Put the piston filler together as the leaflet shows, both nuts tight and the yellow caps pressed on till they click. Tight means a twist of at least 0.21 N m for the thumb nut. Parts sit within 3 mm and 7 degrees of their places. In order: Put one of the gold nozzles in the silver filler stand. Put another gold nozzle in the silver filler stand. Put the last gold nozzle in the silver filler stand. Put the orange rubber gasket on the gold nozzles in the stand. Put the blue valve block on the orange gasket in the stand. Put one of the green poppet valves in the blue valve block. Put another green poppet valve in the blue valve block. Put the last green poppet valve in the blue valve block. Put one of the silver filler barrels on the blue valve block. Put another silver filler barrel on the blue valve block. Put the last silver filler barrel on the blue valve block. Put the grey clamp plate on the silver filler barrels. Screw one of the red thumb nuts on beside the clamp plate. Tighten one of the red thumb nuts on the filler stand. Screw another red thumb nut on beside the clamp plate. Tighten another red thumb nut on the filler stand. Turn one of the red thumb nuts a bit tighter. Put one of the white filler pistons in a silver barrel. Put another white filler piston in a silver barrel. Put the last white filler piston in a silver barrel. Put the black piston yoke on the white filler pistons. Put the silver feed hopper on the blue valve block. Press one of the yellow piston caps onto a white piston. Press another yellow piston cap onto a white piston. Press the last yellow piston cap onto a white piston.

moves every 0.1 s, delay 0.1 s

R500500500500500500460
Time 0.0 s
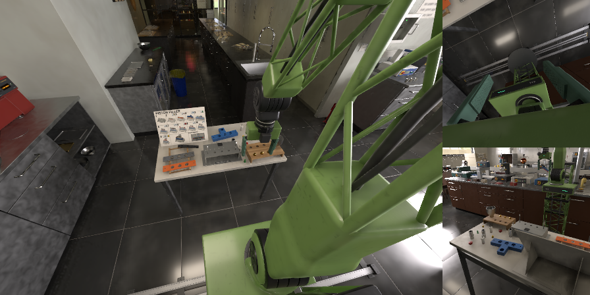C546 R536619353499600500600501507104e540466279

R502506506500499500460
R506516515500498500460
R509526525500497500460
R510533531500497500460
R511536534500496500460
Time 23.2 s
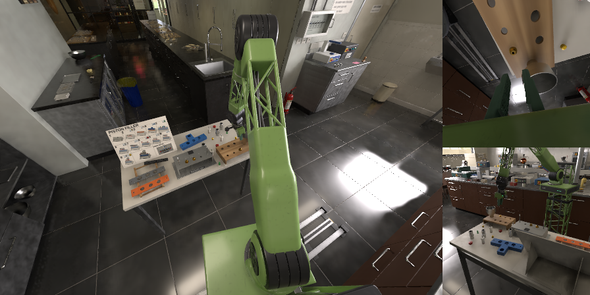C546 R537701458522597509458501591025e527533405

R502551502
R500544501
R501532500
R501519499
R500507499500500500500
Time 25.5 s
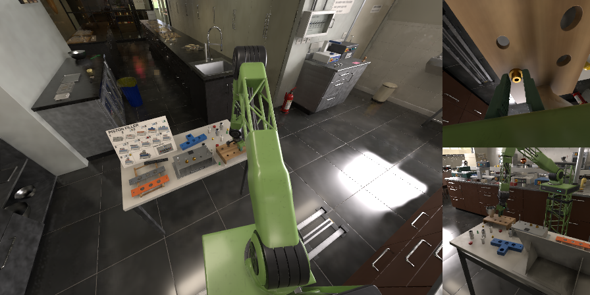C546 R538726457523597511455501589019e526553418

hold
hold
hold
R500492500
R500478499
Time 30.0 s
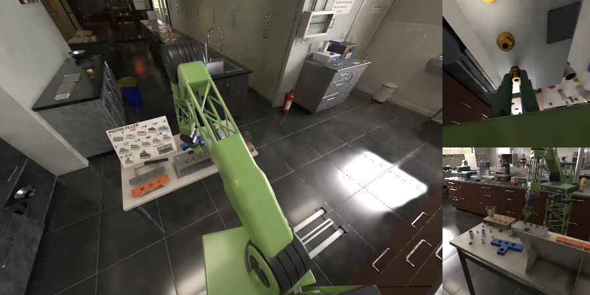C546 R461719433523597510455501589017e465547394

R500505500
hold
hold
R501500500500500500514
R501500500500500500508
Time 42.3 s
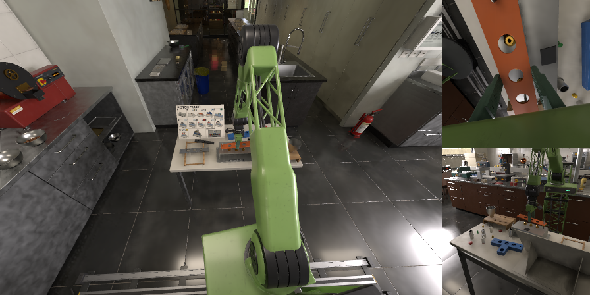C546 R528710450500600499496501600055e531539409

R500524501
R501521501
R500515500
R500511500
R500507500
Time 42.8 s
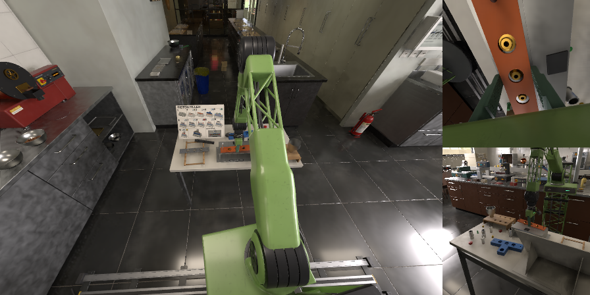C546 R528719450498600499496501600055e531546415

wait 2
R501501500
R502501500
R501502501
hold
R500502501
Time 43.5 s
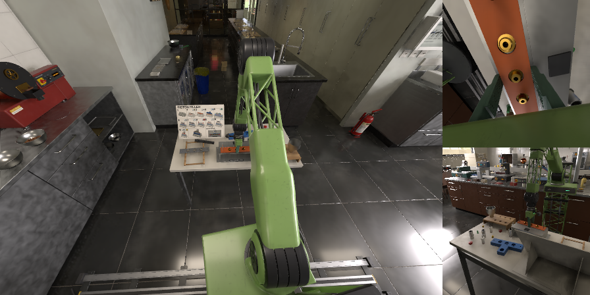C546 R528720451498600499496501600055e531547415

R499502501
R498502501
R498502500
R499502500
R500502499
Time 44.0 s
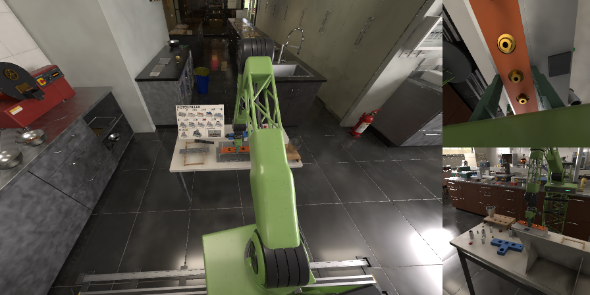C546 R528720450499600499496501600055e531547415

R502502499
hold
R503502500
R502501501
hold
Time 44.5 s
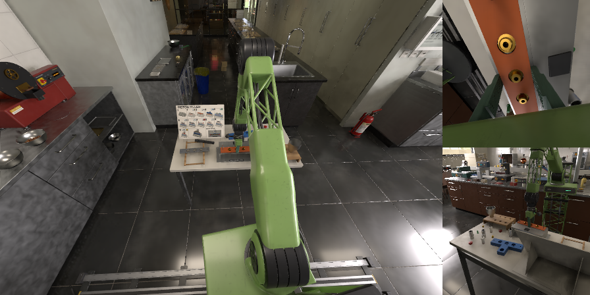C546 R528720450499600499496501600055e531547415

R500501501
hold
R499502501
hold
hold
R500501501
R500500501
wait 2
R500500501500500500515
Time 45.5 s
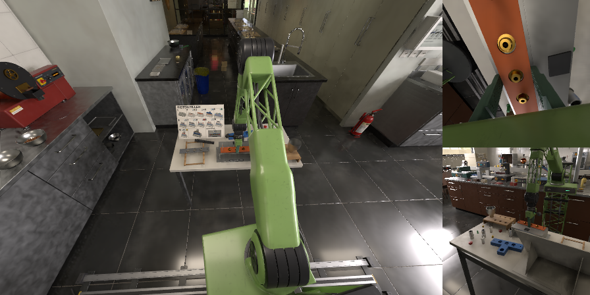C546 R528720450499600499496501600055e531547415

R500500501500500500507
hold
hold
R500497500
R500490500
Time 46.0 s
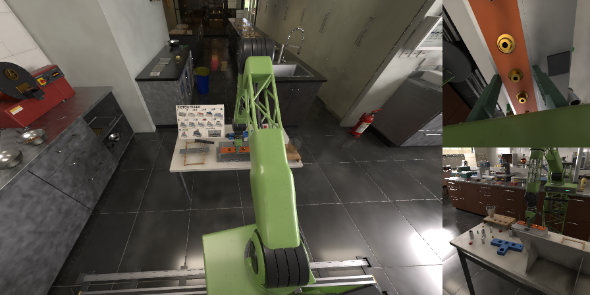C546 R528720451499600499497501600062e531546415

R500487499
hold
hold
hold
hold
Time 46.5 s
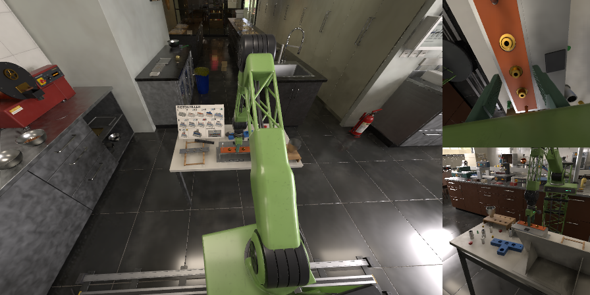C546 R528717450499600499496501600062e531543413

R501490503500505500508
R502481507500510500500
R504479515501515500500
R505486525500518500500
R505494530500519500500
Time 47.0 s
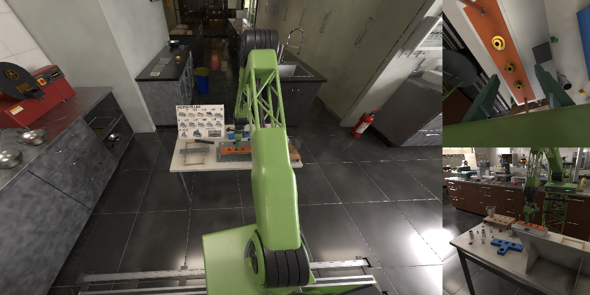C546 R530709457499600499517501598070e533539410

R505499532500519500500
R505502538500519500500
R507504544500519500500
R508504545500519500500
R508504544501519500500
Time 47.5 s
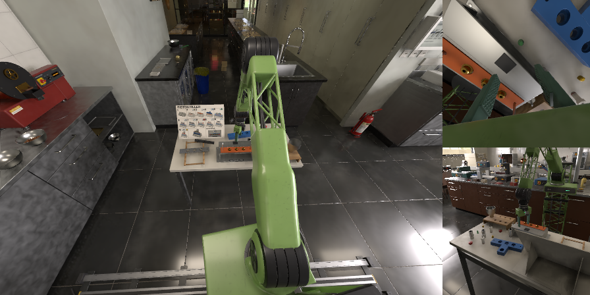C546 R533710478499600499551502586070e536548416

R507505544501519500500
R507505542500519500500
R508506542500519500500
R509507543501519499500
R509506543501519499500
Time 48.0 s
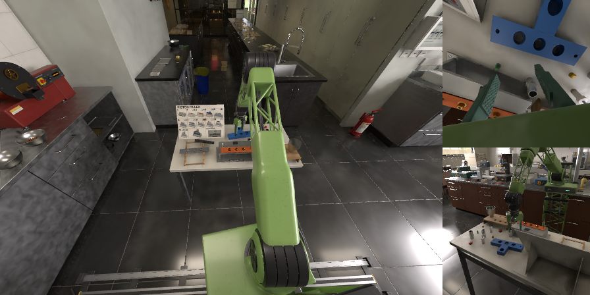C546 R537713502499600499579501562070e538563424

R509505542501519500500
R508506539501519500500
R506508534501519500500
R504515529501518500500
R504522525501516500500
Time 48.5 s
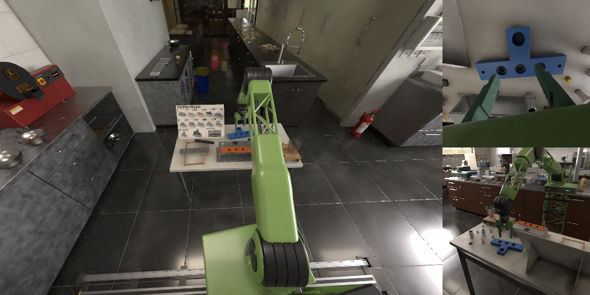C546 R541717522499600500595501530070e541580432

R503525515500510500500
R502521505500504500500
R501511500501501500500
hold
hold
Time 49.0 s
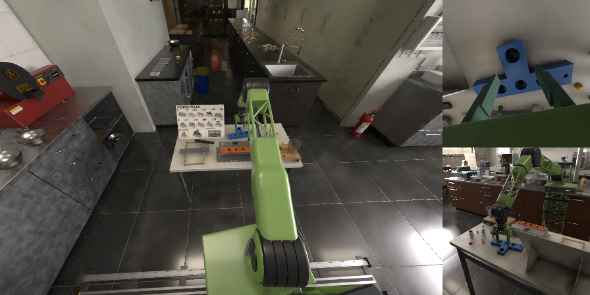C546 R542726525499600500598501521070e542590435

hold
hold
R500503497
R500506494
R500512495
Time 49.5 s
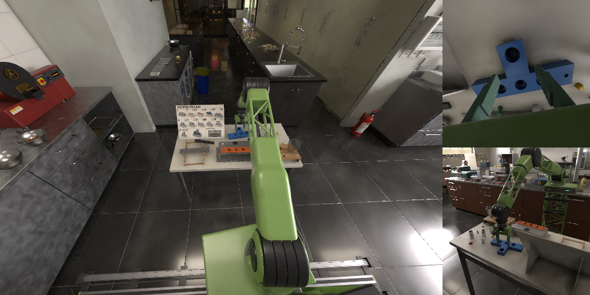C546 R542727524499600501598501521070e542589435

R500517498
R500520500
R500519500
R500517500
R500515500
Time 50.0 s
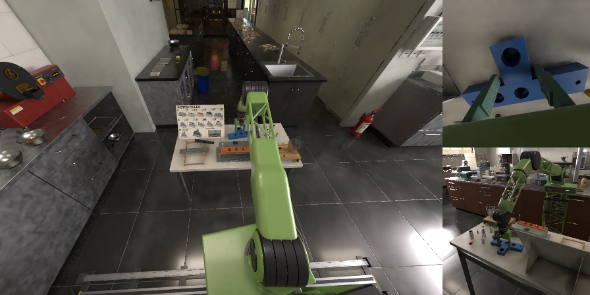C546 R542736524499600500598501521070e542596437

R500508500
hold
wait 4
R500500500500500500470
hold
hold
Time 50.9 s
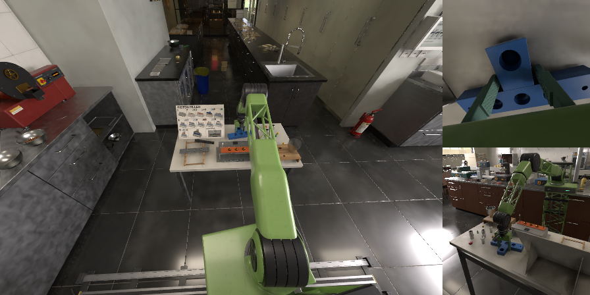C546 R542738524499600501598501521068e542598437

hold
hold
hold
R500498500
R500487497500501500500
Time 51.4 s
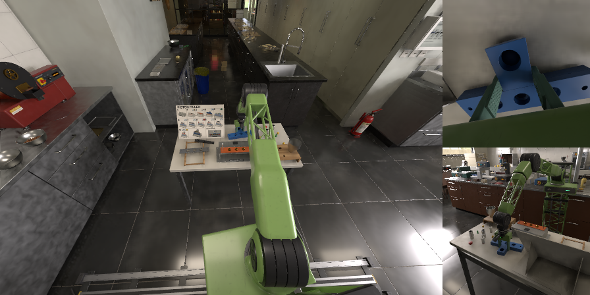C546 R542738524499600501598501521054e542598437

R499473493
R497462482500502500500
R494459470499503500500
R492462463499503500500
R491466460499502500500
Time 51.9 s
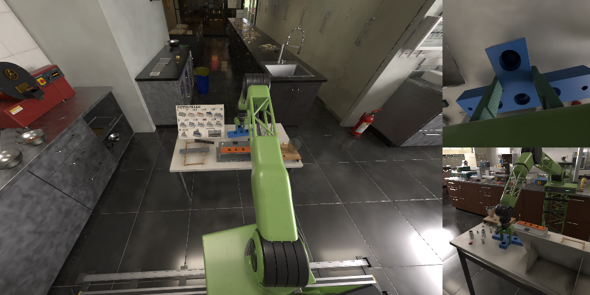C546 R540723514499600502599501517054e540575430

R490470458498502500500
R489469457498503500500
R489467457499503500500
R490467459499503500500
R490467459
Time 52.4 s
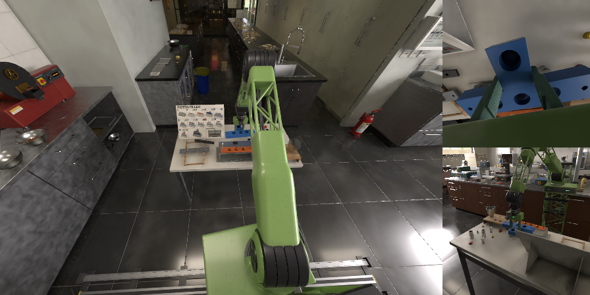C546 R535707492499600502599501512054e537551418

R489467458498502500500
R488468457499503500500
R489472458499503500500
R490483459498503500500
R491494463498504500500
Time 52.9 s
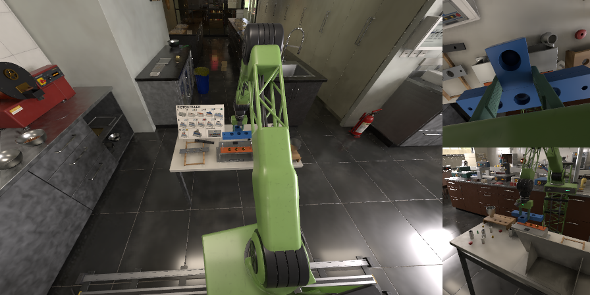C546 R529692469499600502600501507054e533531404

R494506477
R497511492
R500509500
R500502500
hold
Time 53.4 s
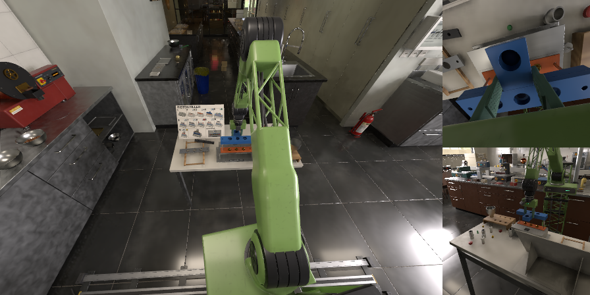C546 R527696461499600501600501504054e532531404

hold
hold
hold
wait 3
R500499499
R500502498
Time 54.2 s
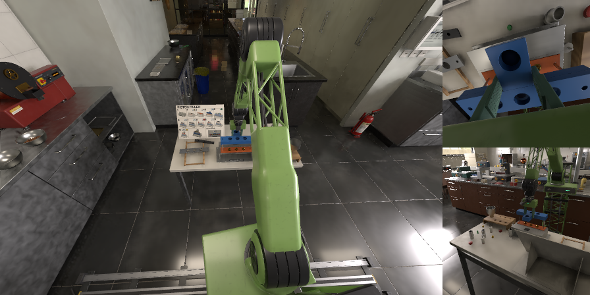C546 R527696461499600501600501504054e531531404

R500504497
R500504498
R499503500
R499503500
R499504500
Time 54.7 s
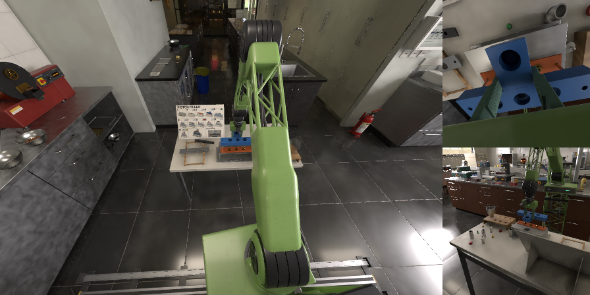C546 R527699461499600501600501504054e531534406

R499504499
R499504500
R499504499
R499503499
R499503499
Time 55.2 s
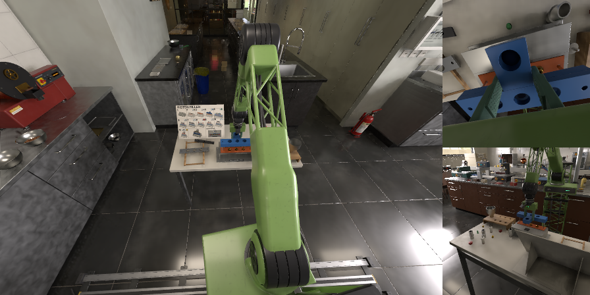C546 R527702460499600501600501504054e531536407

R500498500
hold
hold
R499498499
hold
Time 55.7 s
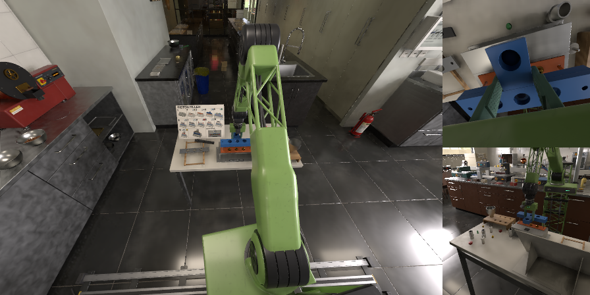C546 R527702461499600501600501504054e531535407

hold
R500498500
R500498501
hold
hold
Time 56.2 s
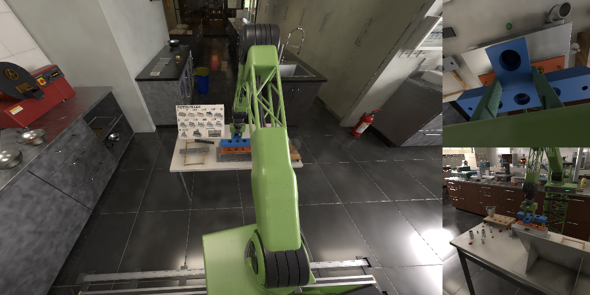C546 R527702461499600501600501504054e531536407

R499498498
hold
R500498497
hold
R501498498
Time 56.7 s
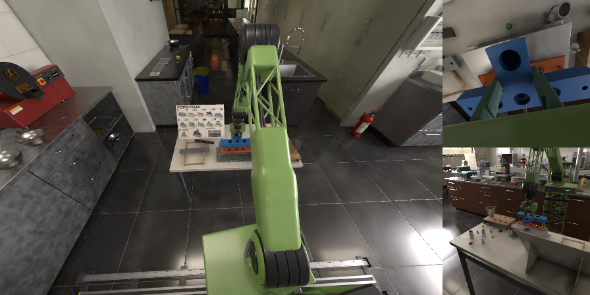C546 R527702460499600501600501504054e531535407

R502498499
R501498500
hold
R499499500
R499498499
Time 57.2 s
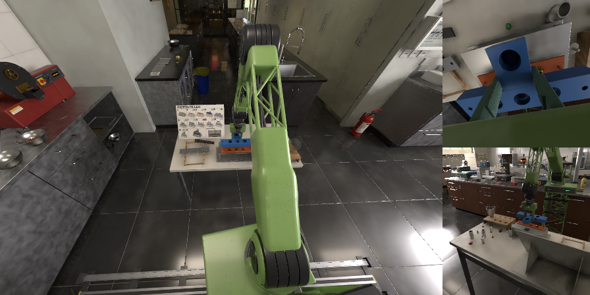C546 R528702461499600501600501504054e531536407

R499498499
hold
hold
hold
R500499500
R500500500
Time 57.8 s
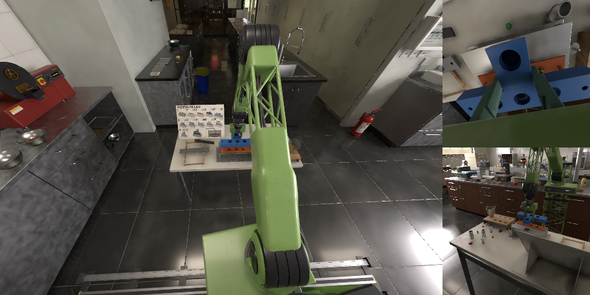C546 R527703461499600501600501504054e531536408

hold
hold
hold
R500509499
R500520499
R500527500
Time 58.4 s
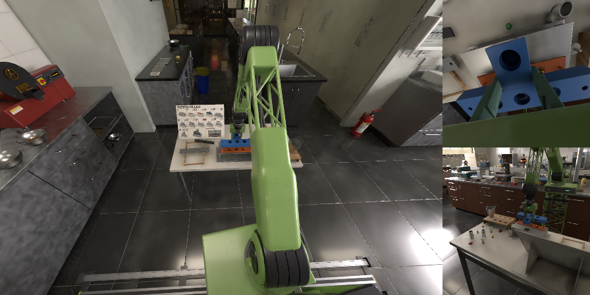C546 R527706461499600501600501504054e531540410

R500525499
R500519499
R500512499
R500505499
hold
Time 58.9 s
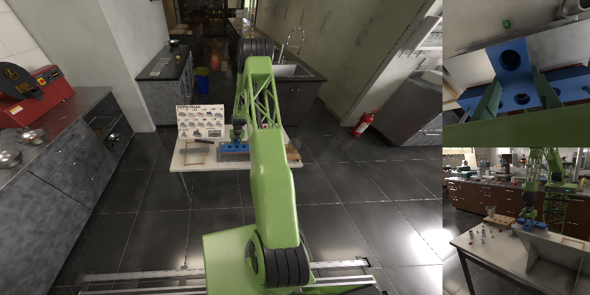C546 R527717460499600501600501504054e531547415

hold
R500498500
hold
hold
hold
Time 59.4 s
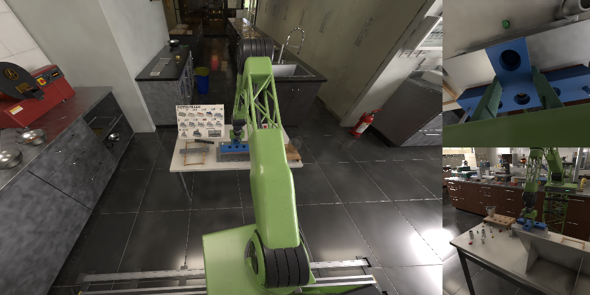C546 R527717461499600501600501504054e531547415

R500500500500500500515
R500500499500500500506
hold
R500500500
hold
R501490500
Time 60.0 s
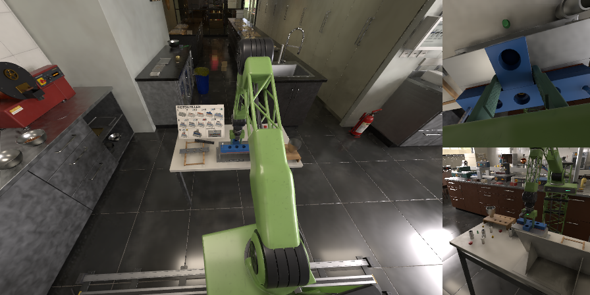C546 R527717461499600501600501504060e531547415

R501477500
R500470510497500500500
R498472525493500500500
R497485538491500499500
R498499543491500499500
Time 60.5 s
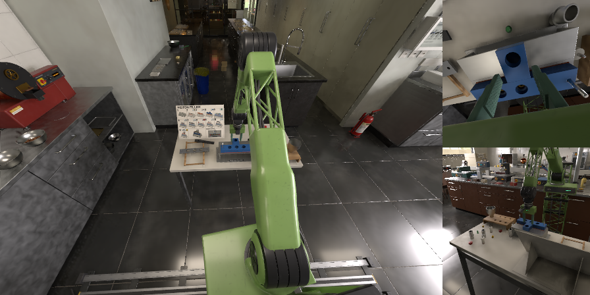C546 R527705470499600493600501504060e531544413

R498520538491500500500
R498538527491500500500
R498545513491500499500
R498544503493500499500
R499536499496500500500
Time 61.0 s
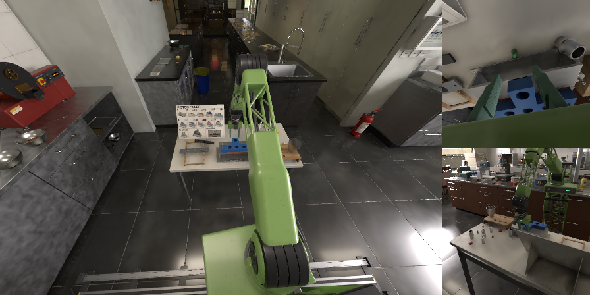C546 R526720482501597477600500504060e530569427

R500526500
R500515500
R500506499500500500500
R500500500
hold
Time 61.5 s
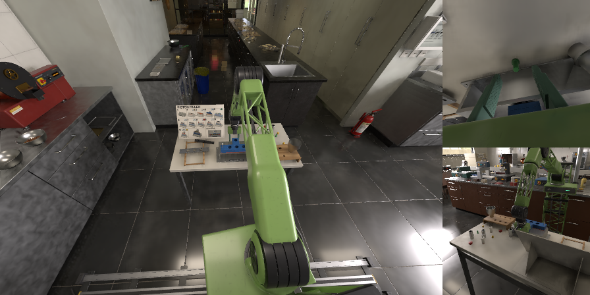C546 R526730482500597475600501504060e530576430

hold
R501504500500500500463
R502509499
R503513499
R502513500
R500511500
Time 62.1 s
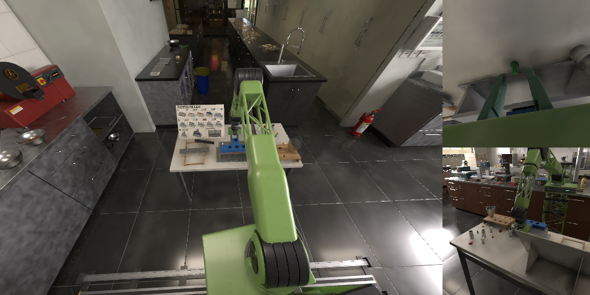C546 R527734482500597475600501504025e530579431

R499509500
R500504500
hold
hold
hold
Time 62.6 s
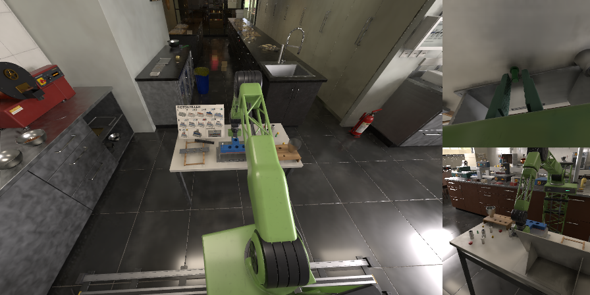C546 R527737482500597475600501504023e530581432

hold
R500500500500500500477
hold
hold
hold
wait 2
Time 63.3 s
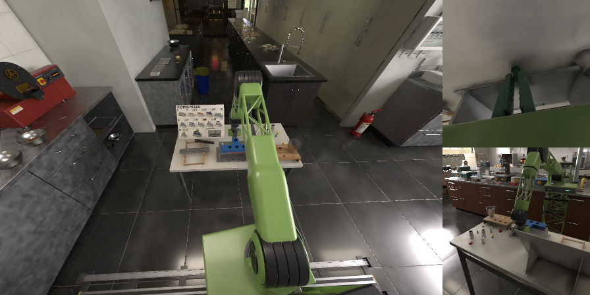C546 R527737482500597475600501504011e530581432

R500493500
R499480500
R499467500
R500459500
R502454499
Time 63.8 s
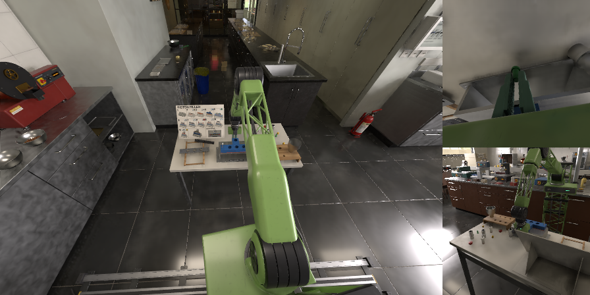C546 R526727482500597475600501504011e530571428

R503453495
R505454490
R509456482
R513463472
R517474462
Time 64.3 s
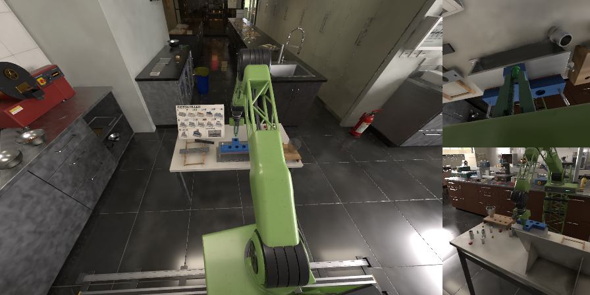C546 R530701474500597475600501504011e533549417

R519487457
R519497456
R517508461
R515519468
R511523479
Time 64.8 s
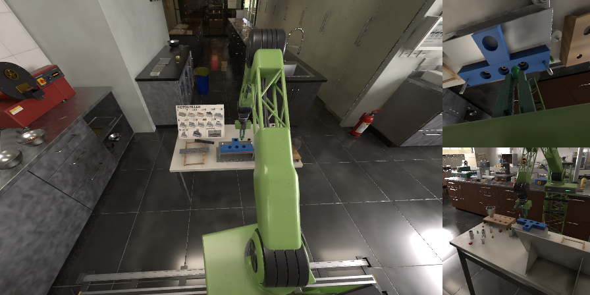C546 R539700454500597475600501504011e540539411

R505521490
R501515497
R500507499
hold
hold
